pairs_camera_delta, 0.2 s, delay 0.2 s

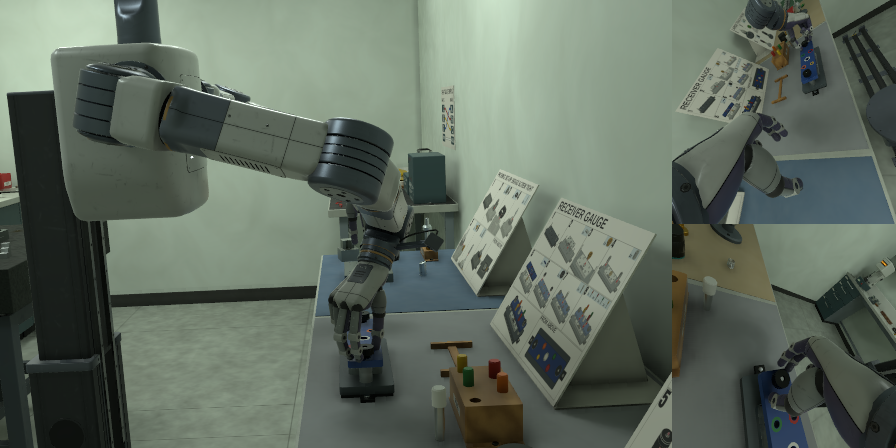R 48 203 1187, 5 98 17, -63 16 -76, 41, tips 15 19 125, 24 75 125, 6 74 126, -10 40 66, -21 39 60. L 61 41 1642, 5 98 17, -41 -13 90, 68, tips 15 -5 124, 23 -88 125, 6 -88 125, -10 -40 65, -22 -39 59. Base. Camera 475, -5 -99 -16

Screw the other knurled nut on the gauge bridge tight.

R: position x=+0 y=+0 z=+0 grip=-33 thumb thumb_x=+0 thumb_y=+12 thumb_z=+0 index index_x=+0 index_y=-12 index_z=+0 middle middle_x=+1 middle_y=-12 middle_z=+0 ring ring_x=+0 ring_y=+0 ring_z=+0 little little_x=+0 little_y=+0 little_z=+0 | L: position x=+0 y=+0 z=+0 grip=-1 thumb thumb_x=+0 thumb_y=+0 thumb_z=+0 index index_x=+0 index_y=+0 index_z=+0 middle middle_x=+0 middle_y=+0 middle_z=+0 ring ring_x=+0 ring_y=+0 ring_z=+0 little little_x=+0 little_y=+0 little_z=-1 | base forward=+0 left=+0 turn_left=+0.0
